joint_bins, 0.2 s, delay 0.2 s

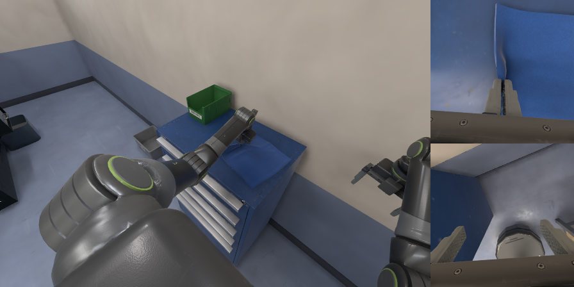R joints 54 -3 68 4 -113 32, 657 -102 1112, 10 2 -99, -27 -96 -5, 110. L joints 36 24 68 13 -87 0, 660 404 1005, 29 17 -94, 5 -99 -17, 3. Torso joints 893. Camera 116 59 1607, 51 50 -70, 70 -72 0

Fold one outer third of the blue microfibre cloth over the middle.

128 128 128 128 128 128 255 138 111 114 90 122 146 0 128
